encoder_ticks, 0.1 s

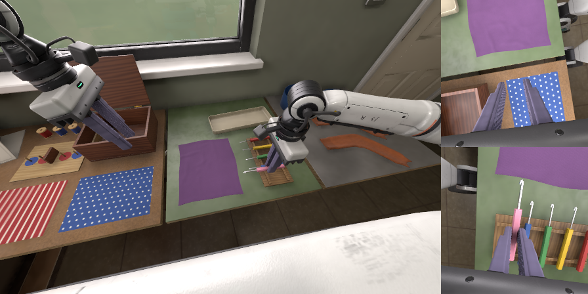R joints 74 57 -80 125 -99 93 -23, 364 -224 66, 0 0 -100, 100 -1 0, 12. L joints 119 50 -110 105 -64 79 -40, 442 188 202, 0 -21 -98, -100 1 -1, 32. Torso joints 306. Base. Head -10 52. Camera 144 -13 498, 61 -11 -79, -17 -98 0
2893,2700,1143,3473,925,3101,1790,12,3401,2616,800,3245,1315,2943,1598,32,306,0,0,2048,1933,2640

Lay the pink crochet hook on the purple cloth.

2915,2609,1136,3413,929,3114,1820,8,3402,2616,801,3245,1317,2945,1598,32,304,0,0,2048,1932,2639
